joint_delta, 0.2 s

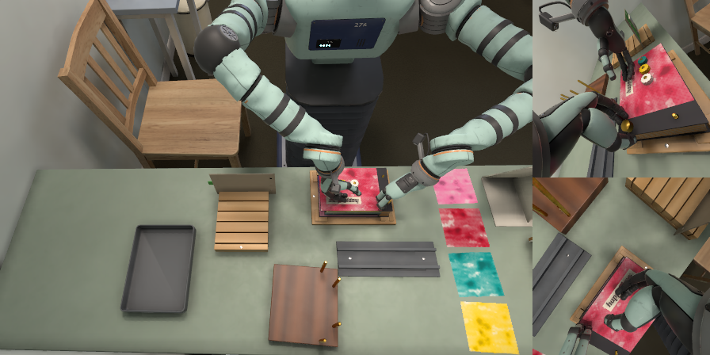R joints 126 44 -117 97 135 -46 173, 548 1 92, 18 80 -57, -12 -56 -82, 35, tips 12 15 104, 20 63 105, 5 63 105. L joints 90 63 -75 103 104 -54 14, 552 102 73, -1 2 -100, -49 87 2, 26, tips 12 -20 104, 20 -59 106, 5 -58 105. Torso joints 151. Base. Camera 892 -163 883, -45 -6 -89, -2 100 -5

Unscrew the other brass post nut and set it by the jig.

R495500500500495507498505t500500500i500500500m500511502 L466443570368765349113498t500497500i500503500m501502500 B500500500
